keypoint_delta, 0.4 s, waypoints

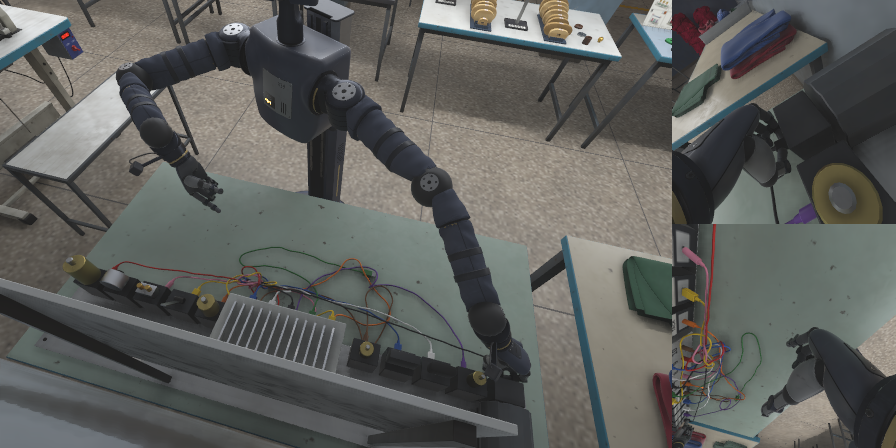R -291 712 561, 85 34 -41, -31 94 15, 71, tips 15 -12 123, 15 104 124, 6 43 74, -10 41 66, -22 40 59. L 442 833 138, -3 98 -19, -95 3 30, 4, tips 12 -33 106, 18 -59 108, 7 -45 63, -10 -43 55, -22 -42 50. Base. Camera 862, 4 82 57, 100 -5 0

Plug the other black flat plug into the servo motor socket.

R501501497501496499498504501t500500500i500501500m500500500r500500500l500500500 L497502493502499500493499502t508479487i505520486m500500500r500500500l500500500 B500500500
